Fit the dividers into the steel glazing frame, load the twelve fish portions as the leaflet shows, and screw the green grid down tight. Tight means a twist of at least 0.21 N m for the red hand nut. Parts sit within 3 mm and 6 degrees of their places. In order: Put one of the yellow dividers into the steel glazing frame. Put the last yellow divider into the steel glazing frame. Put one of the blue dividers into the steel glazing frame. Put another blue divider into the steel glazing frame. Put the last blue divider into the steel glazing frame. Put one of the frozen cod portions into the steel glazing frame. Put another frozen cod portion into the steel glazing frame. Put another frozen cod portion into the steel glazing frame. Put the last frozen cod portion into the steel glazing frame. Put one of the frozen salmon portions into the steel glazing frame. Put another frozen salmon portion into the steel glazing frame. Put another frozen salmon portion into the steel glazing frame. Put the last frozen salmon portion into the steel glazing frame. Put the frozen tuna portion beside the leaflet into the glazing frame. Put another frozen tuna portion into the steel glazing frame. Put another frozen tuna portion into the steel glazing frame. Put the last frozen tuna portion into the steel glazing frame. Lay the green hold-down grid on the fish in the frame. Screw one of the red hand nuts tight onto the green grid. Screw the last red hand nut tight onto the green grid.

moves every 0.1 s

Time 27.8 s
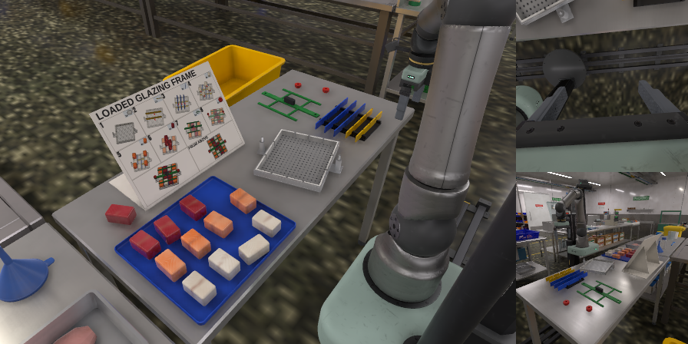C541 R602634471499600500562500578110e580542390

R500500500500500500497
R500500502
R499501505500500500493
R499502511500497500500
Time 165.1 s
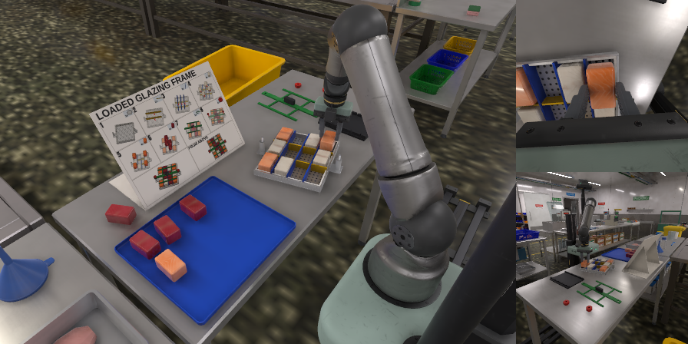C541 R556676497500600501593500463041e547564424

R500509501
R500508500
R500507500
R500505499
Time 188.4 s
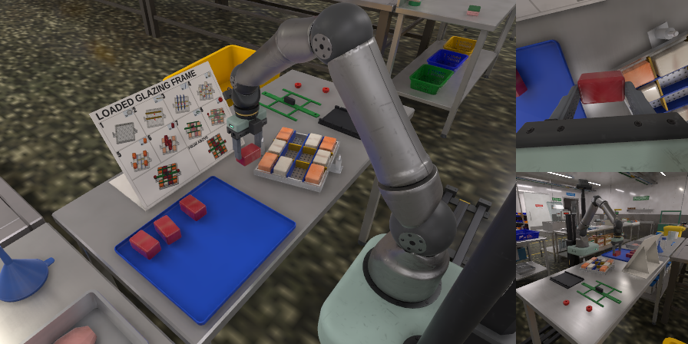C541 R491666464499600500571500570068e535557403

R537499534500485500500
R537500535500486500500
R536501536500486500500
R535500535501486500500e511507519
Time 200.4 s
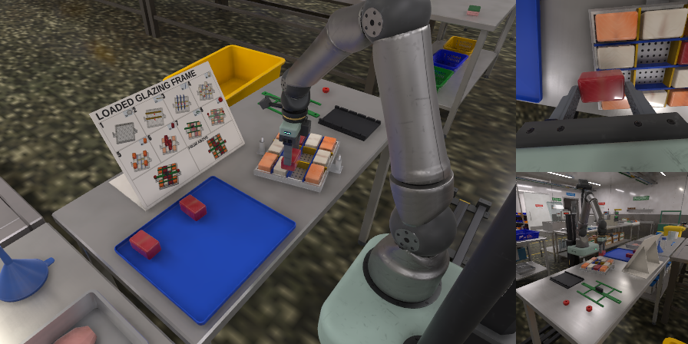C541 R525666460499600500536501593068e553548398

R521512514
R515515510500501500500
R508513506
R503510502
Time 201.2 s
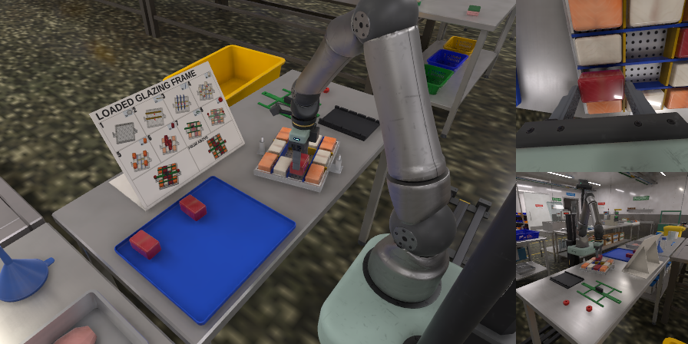C541 R530674464499600500537501593068e552551405

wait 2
R500501500
R500504500
R500506500
R500507501
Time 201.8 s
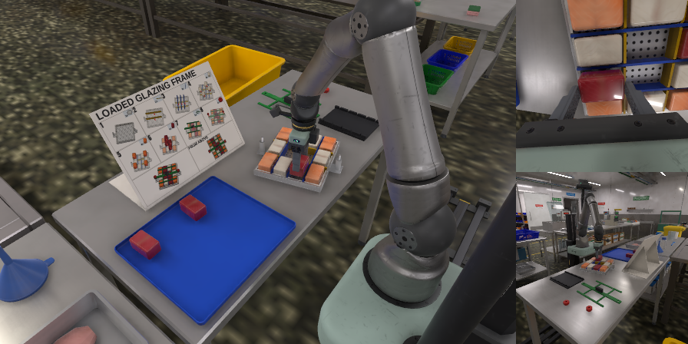C541 R530676464499600500537501593068e551552406

R500508500
R500509500
R501508499
R501507500
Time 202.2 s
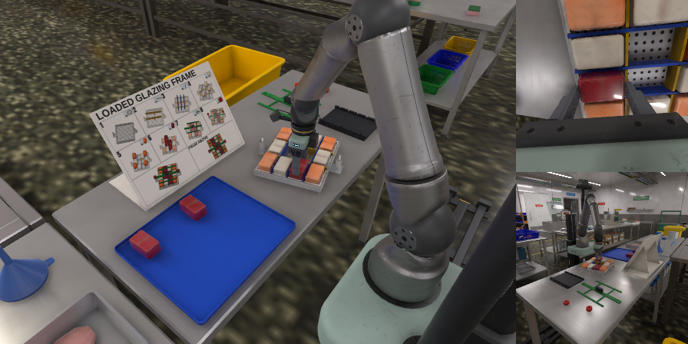C541 R531680464499600499537501593068e550553408

R500506500
R500505500
hold
hold
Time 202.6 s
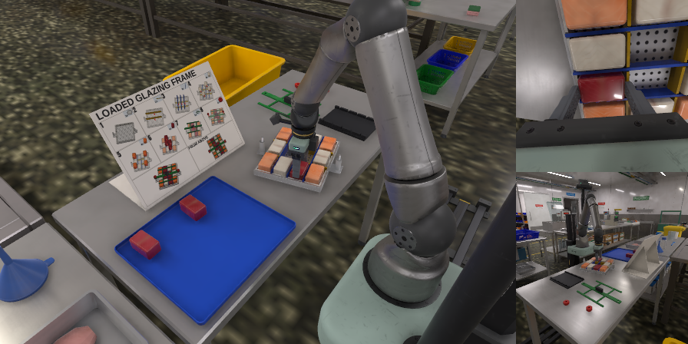C541 R531682464499600500537501593068e550554409

hold
R500500500500500500510
hold
hold
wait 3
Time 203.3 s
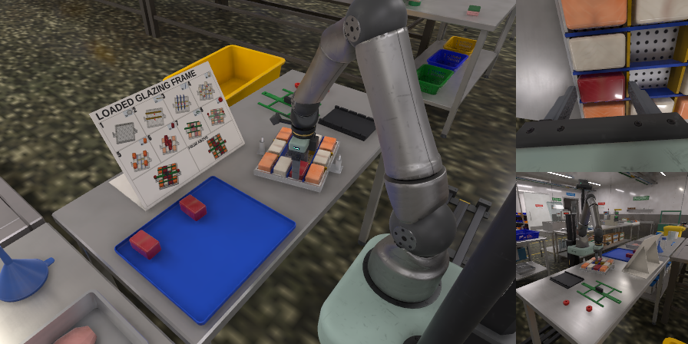C541 R531682464499600500537501593078e549554409

R500497499
R499493499
R500490500
R499487501
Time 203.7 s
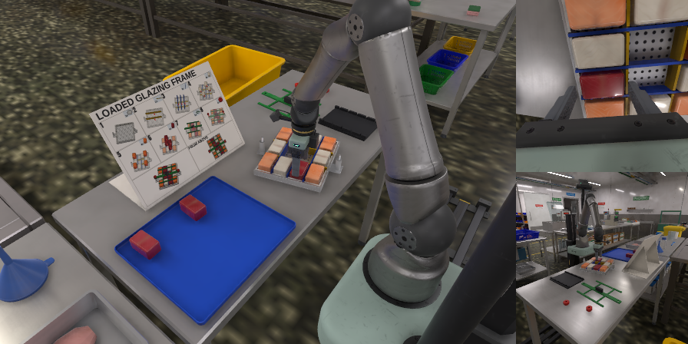C541 R531679464499600500537501593078e550553408

R496482498
R490479493
R479482485500498500500
R469487477500494500500
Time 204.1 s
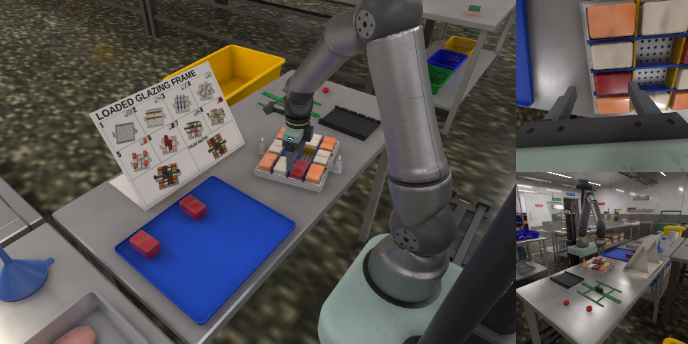C541 R524671459499600500535501594078e552549401

R463494473500490500500
R462500472500487500500
R461502473500485500500
R461502474500483500503
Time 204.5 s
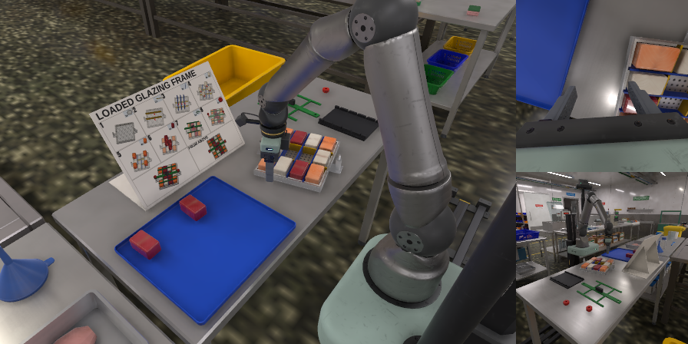C541 R507670447499600500514500599078e548549396

R461502475500482500500
R461501474500482500500
R462499475500482500500
R463498476500482500500
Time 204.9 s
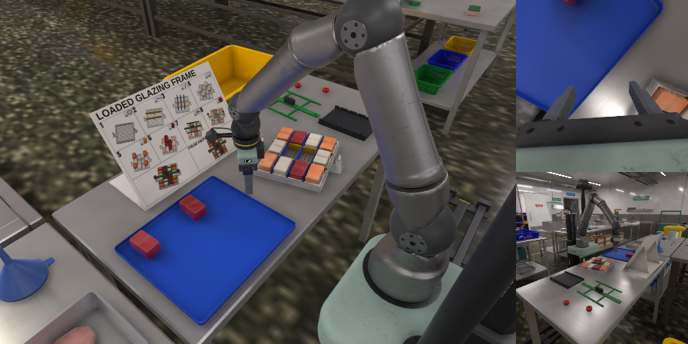C541 R490670436500600500486500599081e543550394

R462498476499483500500
R462498474499483500500
R461497474500482501500
R461497474500482501500
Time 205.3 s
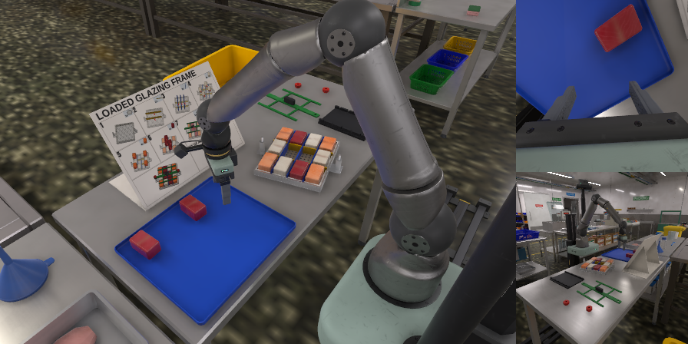C541 R473669424500600499460500592081e536553392

R462498474500482500500
R462499473500483500503
R462500473500483500500e479511494
R461502474500482500500e477513494
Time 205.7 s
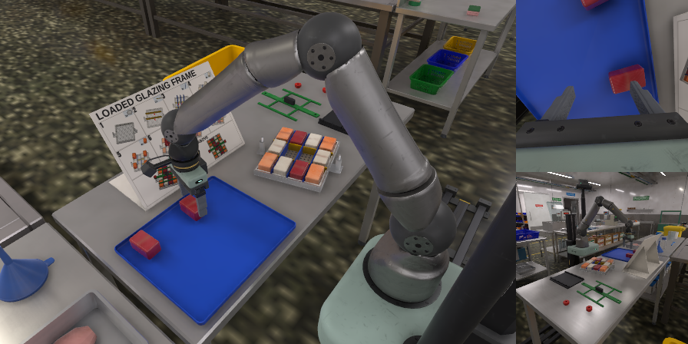C541 R456669413500600499437501578084e528557390

R460501474500482501500
R460500474500484501500
R460501474500487500500
R462505474500490500500
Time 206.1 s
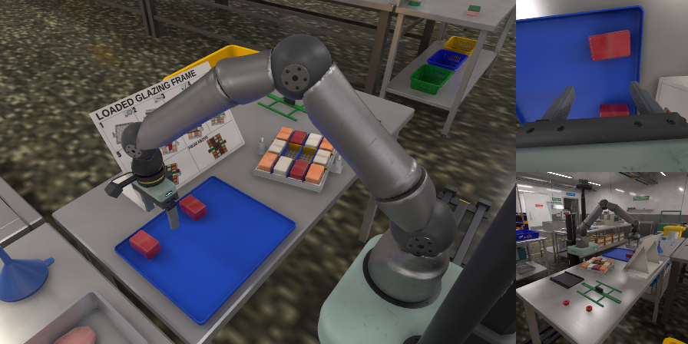C541 R439669401501600499421501561084e517564389

R468511478500494501500
R475516483500497501500
R484519489
R491519494
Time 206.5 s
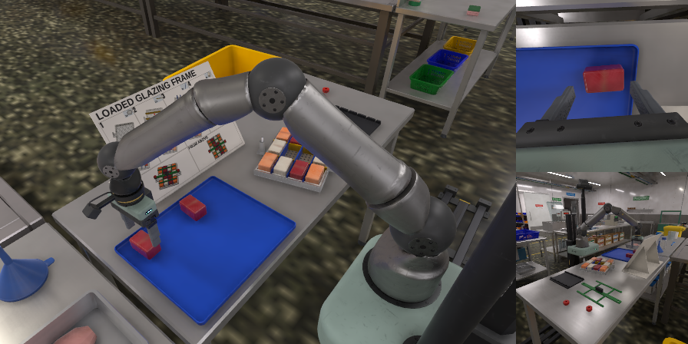C541 R429676394500600499418500558084e508573386

R497516499
R499513501
R501509500
R501507500
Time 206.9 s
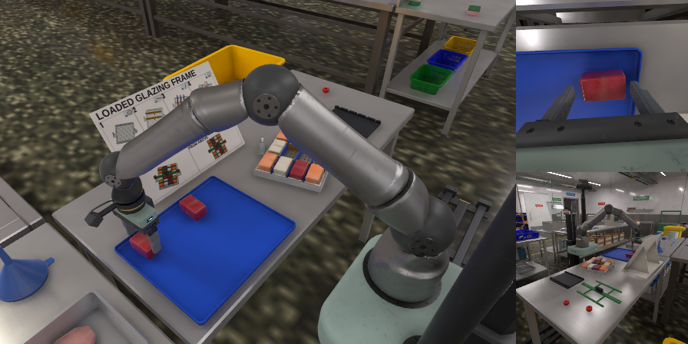C541 R429682394500600499418500558084e506576387

R500504500
R500502500
hold
hold
R500500500500500500497
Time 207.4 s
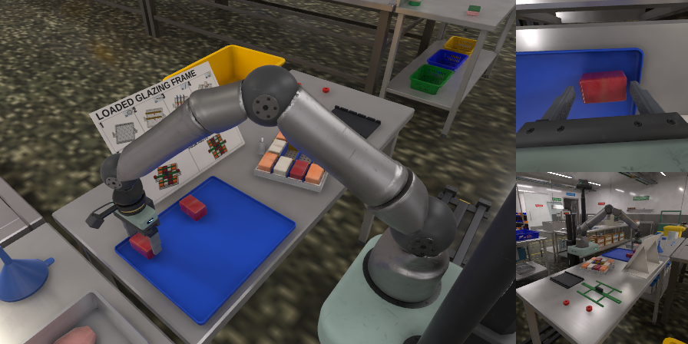C541 R429682394500600499418500558084e505576387

R500500500500500500496
R500500500500500500497
hold
R500500500500500500497
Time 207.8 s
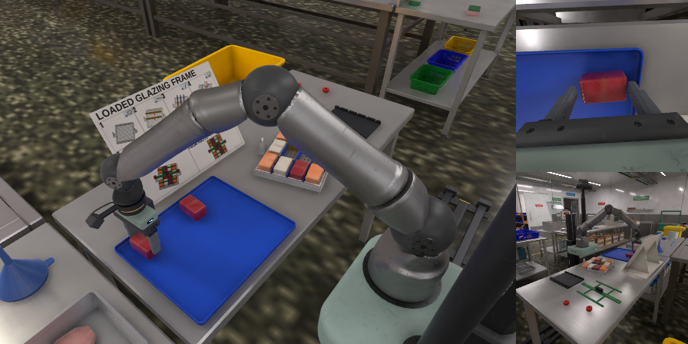C541 R429682394500600499418500558078e505576387

hold
R500500500500500500497
hold
R500500500500500500497
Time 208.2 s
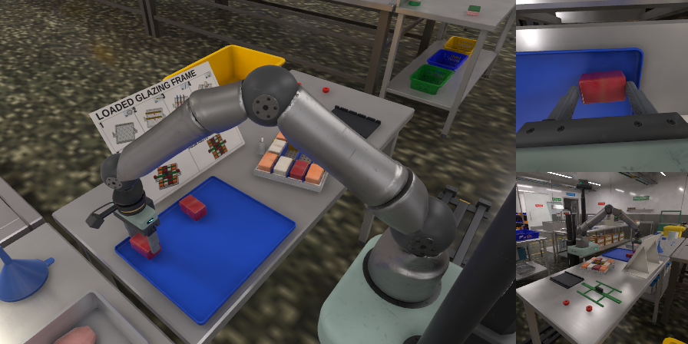C541 R429682394500600499418500558072e505576387

hold
R500500500500500500497
hold
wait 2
R500496500
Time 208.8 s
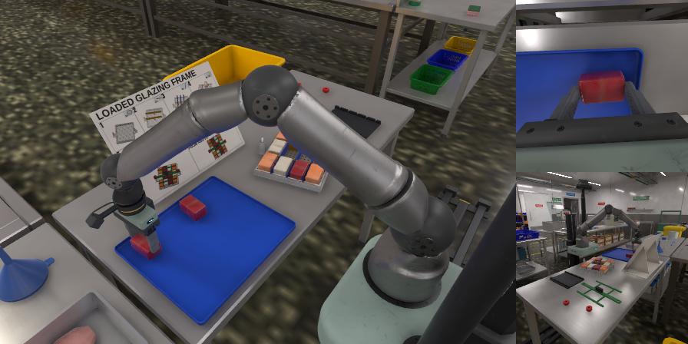C541 R429682394500600499418500558068e505576387

R499492500
R500487501
R501483501
R503478502
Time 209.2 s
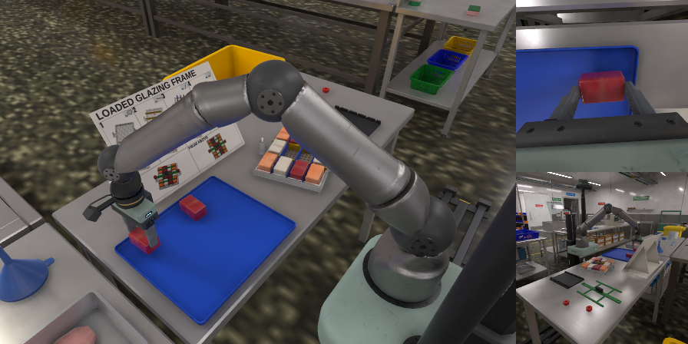C541 R429676395500600499418500558068e507574387

R506474504
R514475513
R521479523500502500500
R528485530500506499500
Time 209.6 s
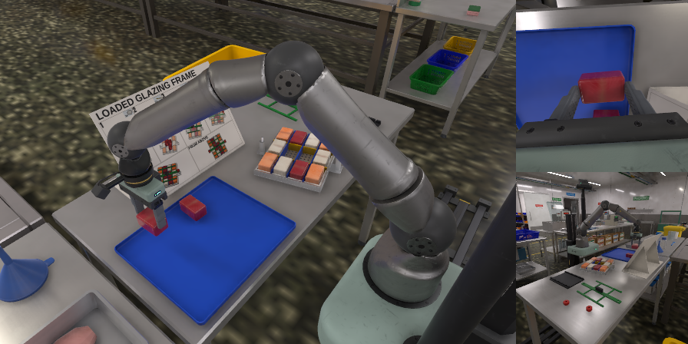C541 R436666402500600500420500560068e514567388

R533490532500509499500
R535495533500512500500
R536498534500514500500
R536499533500516500500
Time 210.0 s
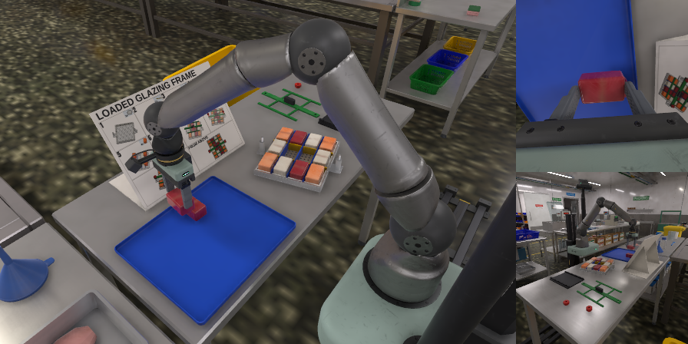C541 R452664417500600500433500574068e524560392

R535498530500517500500
R534497530500517500500
R532497530500517500500
R533499532500517499500
